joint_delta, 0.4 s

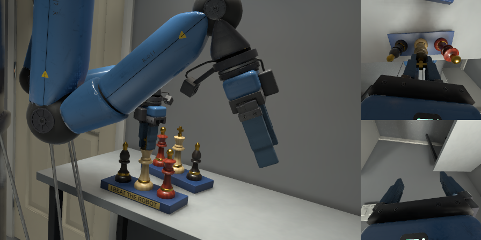R joints 26 -10 144 0 -107 4, 375 -358 328, 41 -20 -89, 49 87 3, 94. L joints -3 -21 127 0 -106 -148, 297 204 170, 0 0 -100, 49 -87 0, 26. Torso joints 831. Base. Camera 86 -852 467, 27 94 -19, 96 -26 10

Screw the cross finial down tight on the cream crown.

R499501500499499501500 L500499497500505490513 B500500500
